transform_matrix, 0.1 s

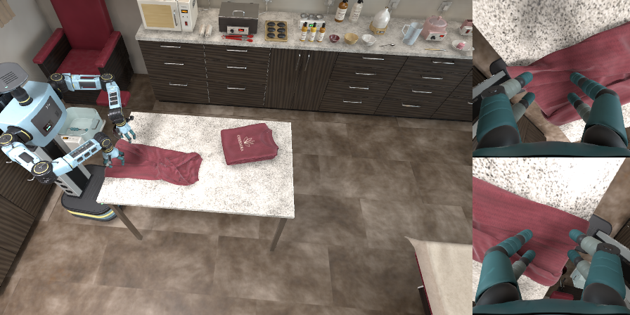R 493 -104 118, 0 -1 -100, -90 -44 1, 53, tips 19 -35 132, 19 34 131, -19 35 131, -19 -35 131. L 489 92 118, -1 1 -100, 91 -42 -1, 54, tips 19 35 131, 19 -35 131, -19 -35 131, -19 35 131. Base. Camera 1347 -894 1540, -9 55 -83, 99 17 1
right matrix: 0.439 -0.899 -0.002 0.493 -0.899 -0.439 -0.011 -0.104 0.009 0.007 -1.000 0.118; gripper: 0.053; thumb: 0.019 -0.035 0.132; index: 0.019 0.034 0.131; middle: -0.019 0.035 0.131; ring: -0.019 -0.035 0.131
left matrix: 0.419 0.908 -0.009 0.489 0.908 -0.419 0.010 0.092 0.005 -0.013 -1.000 0.118; gripper: 0.054; thumb: 0.019 0.035 0.131; index: 0.019 -0.035 0.131; middle: -0.019 -0.035 0.131; ring: -0.019 0.035 0.131
base: 0.000 0.000 0.000

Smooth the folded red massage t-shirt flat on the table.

right matrix: 0.599 -0.801 -0.011 0.478 -0.801 -0.599 -0.013 -0.100 0.004 0.016 -1.000 0.108; gripper: 0.050; thumb: 0.019 -0.033 0.131; index: 0.019 0.030 0.131; middle: -0.019 0.031 0.131; ring: -0.019 -0.031 0.131
left matrix: 0.585 0.811 -0.012 0.476 0.811 -0.584 0.024 0.089 0.012 -0.024 -1.000 0.108; gripper: 0.052; index: 0.019 -0.034 0.131; middle: -0.019 -0.033 0.131; ring: -0.019 0.034 0.131
